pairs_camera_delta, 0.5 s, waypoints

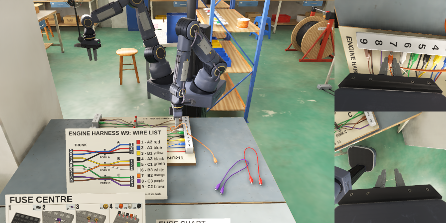R -461 -328 1583, 0 86 52, -97 -12 21, 23. L 56 78 1454, 0 85 52, 2 52 -85, 11. Base. Camera 878, 0 -85 -52

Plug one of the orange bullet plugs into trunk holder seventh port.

R: position x=+0 y=+0 z=+0 rotation rx=+0.1 ry=+0.0 rz=+0.0 | L: position x=+10 y=+0 z=-3 rotation rx=+0.0 ry=+0.5 rz=+0.2 grip=-11 | base forward=+0 left=+0 turn_left=+0.0
